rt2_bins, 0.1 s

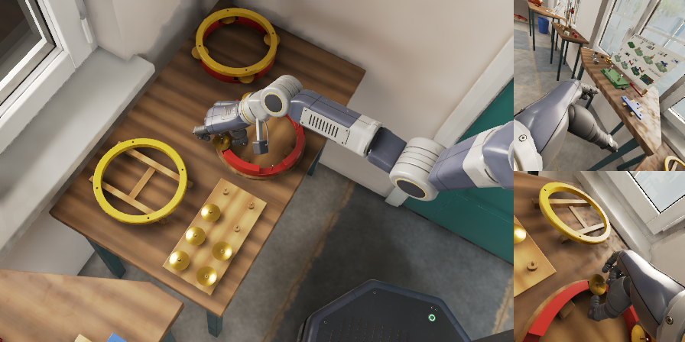R 580 -347 25, 2 0 -100, 99 14 2, 31, tips 16 15 108, 16 79 108, 6 44 73, -10 40 64, -22 40 57. L 385 233 313, 78 -38 -50, -46 -89 -5, 96, tips 15 12 123, 21 -106 124, 4 -106 125, -13 -107 122, -28 -104 102. Base. Camera 425 204 1122, 5 -42 -91, -96 -26 7

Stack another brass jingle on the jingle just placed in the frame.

0 128 127 135 128 128 128 172 128 128 128 128 128 128 128 128 128 128 128 128 128 128 128 128 128 128 128 128 128 0 128 128 128 128 128 128 128 128 128 128 128 128 128 128 128 128 128 128
